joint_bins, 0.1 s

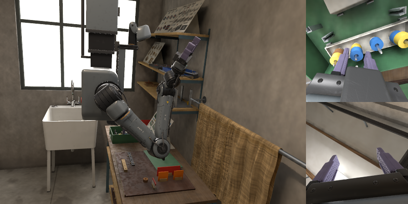R joints 42 7 -21 136 49 -5 -39, 394 -308 923, 26 -46 85, 53 80 27, 94. L joints 7 17 66 68 3 -86 -4, 226 703 71, 0 0 -100, 92 -39 0, 40. Torso joints 626. Base. Camera 25 -1283 914, 20 95 -25, 98 -19 8

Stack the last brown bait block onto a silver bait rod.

128 128 128 128 128 128 128 255 125 121 124 146 130 118 131 130 128 128 128 128
